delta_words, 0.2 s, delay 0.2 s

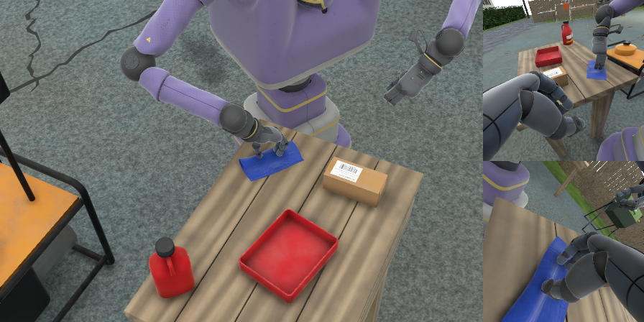R -4 1284 1144, 3 99 -11, 91 2 41, 35, tips 27 14 106, 26 65 107, 7 65 107. L 327 1173 1234, -43 86 26, 50 -1 87, 20, tips 27 -16 106, 26 -52 107, 7 -52 107. Camera 2112, -5 75 66, 100 6 0

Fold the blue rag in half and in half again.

R down 17 tipaway 0 open 1t500500500i500500500m500500500 L right 0 open 1t500500500i500499500m500499500
